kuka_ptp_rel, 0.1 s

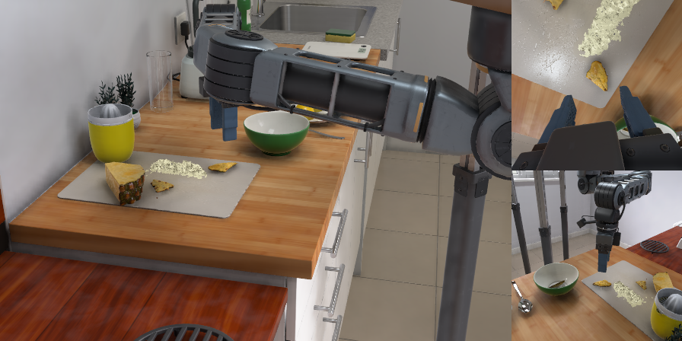R joints 45 97 95 76 82 87 69, 414 -638 99, 0 0 -100, -16 -99 0, 64. Torso joints 318. Camera 1098 613 648, -47 -78 -41, -85 52 0

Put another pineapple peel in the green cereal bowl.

PTP_REL {A1 -0.10, A2 -0.96, A3 0.31, A4 0.11, A5 0.80, A6 -0.56, A7 -2.08}
